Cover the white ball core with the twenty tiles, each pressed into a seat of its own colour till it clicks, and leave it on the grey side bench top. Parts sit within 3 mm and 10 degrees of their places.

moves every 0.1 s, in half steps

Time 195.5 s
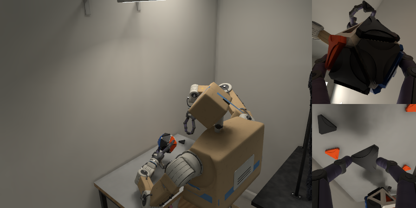C522 R545716648480595475552489415043t500470646i500530646e604641632 L506714603552472581442558558115t500566648i500434648e485725491

R449440452485474525500
R447444450487474525500 L500496498i500546503
R447446448487474525500
R446450446487474527500
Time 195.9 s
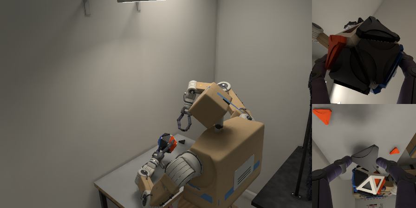C522 R536705639472589463567491426042t500470646i500530646e601638631 L506714603552471581443558557115t500566648i500434648e485725491

R444456444489476527500
R446466446491478527500
R446472444491480527500
R453486449491484523500
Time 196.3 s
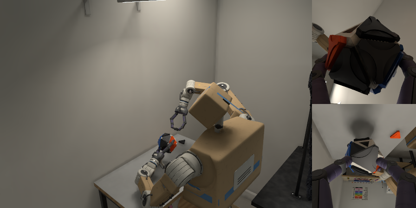C522 R524697628463579451580500440042t500470646i500530646e599639631 L506714603552471581443558557115t500566648i500434648e485725491

R461498453494488519500
R472506465497492512500
R481510474
R490508485498500502500
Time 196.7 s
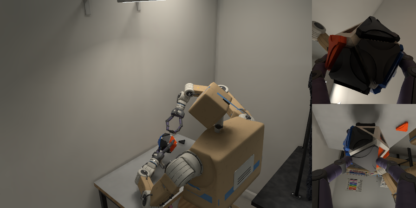C522 R515697619459573445584507447042t500471646i500530646e597644632 L506714603552471581443558557115t500566648i500434648e485725491

R497502492
hold
Lt500469503i500545503
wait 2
R502498496
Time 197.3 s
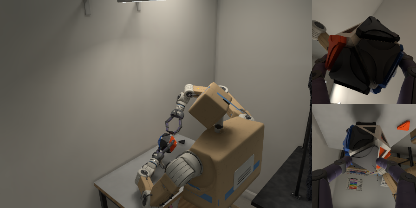C522 R515698618459572444584506446042t500471646i500530646e597645632 L506714603552471581443558557115t500566648i500434648e485725491

R502500496
hold
hold
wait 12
R497502492502500502500
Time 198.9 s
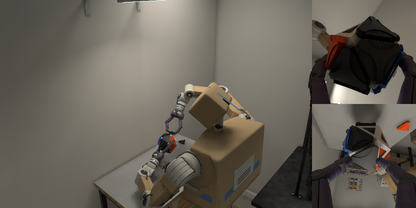C522 R515698618459572445584507446042t500471646i500530646e597645632 L506714603552471581443558557115t500566648i500434648e485725491

R495504487502498504500
R496506485
R495508487
R495508487
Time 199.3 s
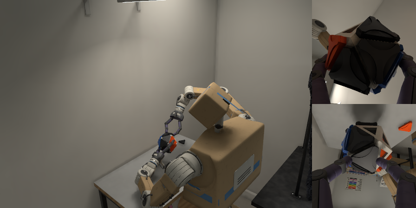C522 R514700616458572445584508447042t500471646i500530646e598647633 L506714603552471581443558557115t500566648i500434648e485725491

R495508487
R495506489
R495508489 Li500544503
R497506490
